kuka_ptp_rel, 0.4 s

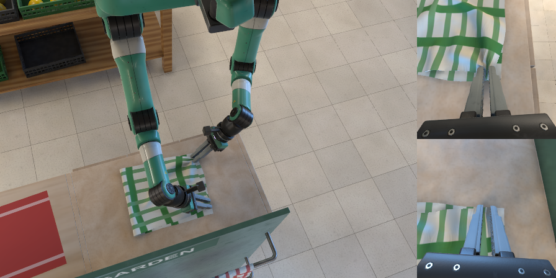R joints -1 31 60 -141 88 -86, 430 -39 1157, 3 62 -78, 100 -5 0, 12. L joints -20 -5 111 -146 84 -57, 255 -37 1157, 11 -64 -76, -98 -17 0, 8. Torso joints 621. Base. Camera 810 -250 2488, -41 19 -89, 27 96 8

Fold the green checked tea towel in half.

R: PTP_REL {A1 0.13, A2 1.77, A3 -3.06, A4 0.21, A5 -0.94, A6 -0.93}
R: GRIP(22.2)
L: PTP_REL {A1 -1.18, A2 -0.86, A3 1.09, A4 -0.60, A5 -0.25, A6 1.13}
L: GRIP(21.5)
